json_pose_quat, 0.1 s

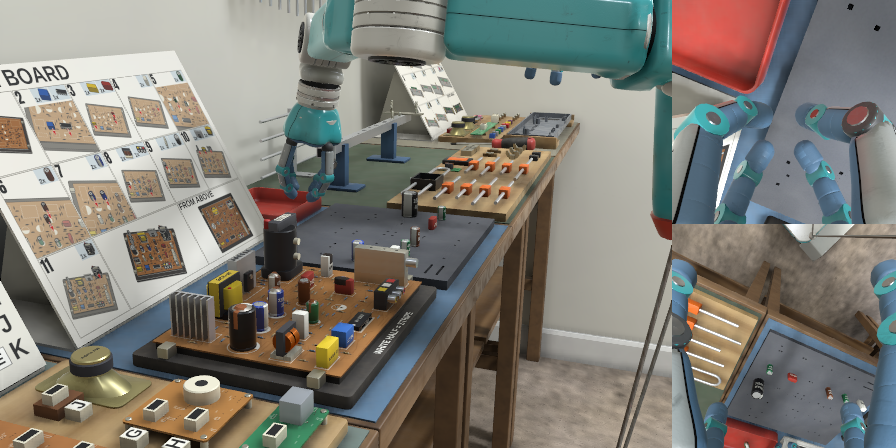R 286 49 211, 0 0 -100, 0 100 0, 126, tips 0 -73 123, 72 0 123, 0 72 123, -72 0 123. L 565 331 50, 20 2 -98, -12 -99 -4, 25, tips 0 19 123, 19 0 123, 0 -19 123, -19 0 123. Base. Camera -154 1114 296, 62 -74 -27, -77 -64 0
{"right": {"position": [0.286, 0.049, 0.211], "rotation": [0.001, 0.000, -1.000, 0.000], "gripper": 0.126, "thumb": [0.000, -0.073, 0.123], "index": [0.072, 0.000, 0.123], "middle": [0.000, 0.072, 0.123], "ring": [-0.072, 0.000, 0.123]}, "left": {"position": [0.565, 0.331, 0.050], "rotation": [0.015, -0.993, 0.064, -0.101], "gripper": 0.025, "thumb": [0.000, 0.019, 0.123], "index": [0.019, 0.000, 0.123], "middle": [0.000, -0.019, 0.123], "ring": [-0.019, 0.000, 0.123]}, "base": [0.000, 0.000, 0.000]}

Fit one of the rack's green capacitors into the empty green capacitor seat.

{"right": {"position": [0.286, 0.049, 0.210], "rotation": [0.000, 0.000, -1.000, 0.000]}, "left": {"position": [0.512, 0.333, 0.051], "rotation": [0.012, -0.993, 0.100, -0.069]}}
